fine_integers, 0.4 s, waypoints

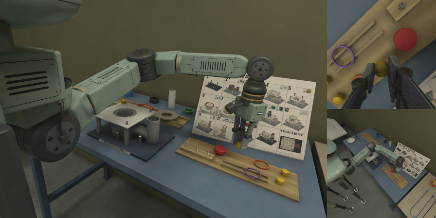R 659 -352 932, 1 0 -100, 65 76 0, 20. Base. Camera 40 -398 1252, 81 46 -37, 52 -85 7
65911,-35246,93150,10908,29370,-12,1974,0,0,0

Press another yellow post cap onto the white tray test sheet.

61328,-21691,98043,6031,30856,31,0,0,8,0
